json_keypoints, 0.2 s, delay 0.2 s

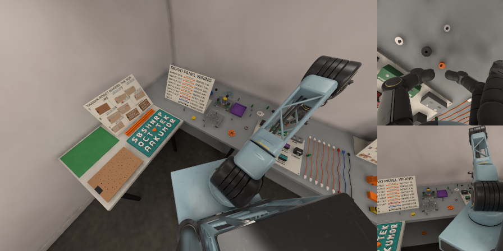R 384 -744 39, 0 0 -100, -10 -100 0, 21, tips 0 -23 158, 30 122 160, 0 21 160, -30 122 160. Base. Camera 9 186 871, 54 -13 -83, -24 -97 0
{"arm": {"points": [384.4, -744.0, 159.1, 386.4, -724.0, 39.0, 382.4, -764.8, 39.1], "thumb": [0.0, -23.5, 157.5], "index": [30.3, 121.7, 159.6], "middle": [0.0, 20.8, 160.0], "ring": [-30.3, 121.7, 159.7]}, "base": [0.0, 0.0, 0.000]}

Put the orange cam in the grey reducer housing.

{"arm": {"points": [385.8, -745.7, 148.3, 381.8, -727.5, 28.1, 391.9, -766.8, 28.6], "thumb": [0.0, -23.0, 157.5], "index": [30.3, 125.7, 155.7], "middle": [0.0, 20.4, 160.3], "ring": [-30.3, 124.7, 156.7]}, "base": [0.1, 0.0, 0.000]}
